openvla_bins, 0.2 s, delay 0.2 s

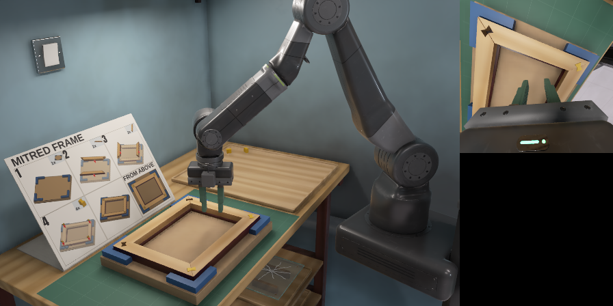R -45 141 1164, 3 93 37, 99 1 -12, 32. Base. Camera 1470, -3 -93 -37

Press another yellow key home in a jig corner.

135 114 164 130 145 135 74 128 128 128
